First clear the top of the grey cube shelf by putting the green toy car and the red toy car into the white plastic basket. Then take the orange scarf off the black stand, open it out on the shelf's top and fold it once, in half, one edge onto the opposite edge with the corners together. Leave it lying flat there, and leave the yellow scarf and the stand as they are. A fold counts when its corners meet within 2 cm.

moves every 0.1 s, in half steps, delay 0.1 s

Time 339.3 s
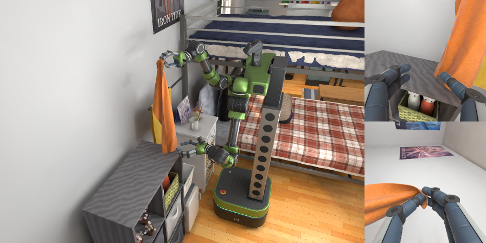C533 R474607574425474439520403516000t500495645i512502647m488503647e559672646 L494728537402514515515497599057t500538646i512463647m488463647e572778570

L477514528501492477500t500495500i500505500m500505500
L465520536501490470500t500496499m500503499
L459524541501486465500t500486497i500510498m500511498
L455526545501486462500t500495499i500504499m500504499
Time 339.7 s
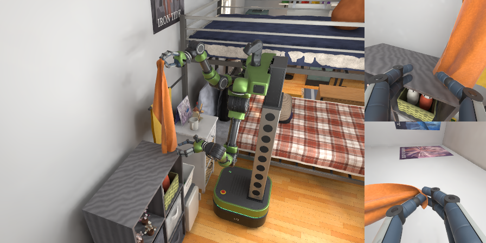C533 R474607574425474439520403516000t500495645i512502647m488503647e559672646 L489732541405528510509494599045t500532645i512469647m488469646e569778572

L453524544502486463500t500502501i500499500m500500501
L456522538502488466500i500497501
L458518531502490472500
L462512523501492477500m500499500
